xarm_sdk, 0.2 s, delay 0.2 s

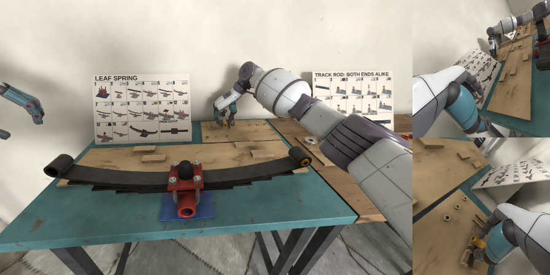R 1001 -149 42, 26 -9 -96, -1 100 -9, 14, tips 20 33 153, 23 82 155, 9 54 93. L 711 493 186, 17 -20 -97, -63 73 -26, 57, tips 21 -19 153, 30 -97 155, 6 -96 155. Base. Head -4 31. Camera 271 -6 388, 86 -6 -51, -7 -100 0
right.set_servo_cartesian([1000.9, -149.4, 41.6, -174.4, 15.1, -178.2])
right.set_gripper_position(101)
right.move_thumb(20.2, 33.4, 153.5)
right.move_index(23.3, 81.6, 154.6)
right.move_middle(8.9, 54.4, 92.6)
left.set_servo_cartesian([710.5, 493.5, 185.6, -164.8, 0.0, -139.3])
left.set_gripper_position(407)
left.move_thumb(21.3, -19.0, 152.9)
left.move_index(29.9, -96.7, 154.8)
left.move_middle(5.8, -96.1, 154.7)
base.move(0.0, 0.0, 0.0)
head.move(-4.0, 31.0)

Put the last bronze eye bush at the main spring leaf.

right.set_servo_cartesian([1001.8, -149.8, 37.4, -174.7, 14.8, -178.2])
right.set_gripper_position(0)
right.move_thumb(21.1, 43.0, 153.0)
right.move_index(24.3, 72.8, 155.3)
right.move_middle(8.9, 54.3, 92.6)
left.set_servo_cartesian([711.4, 493.4, 185.2, -164.8, 0.0, -139.3])
left.set_gripper_position(405)
left.move_thumb(21.3, -19.3, 152.8)
left.move_index(29.8, -96.6, 154.8)
left.move_middle(5.8, -96.0, 154.7)
base.move(0.0, 0.1, 0.0)
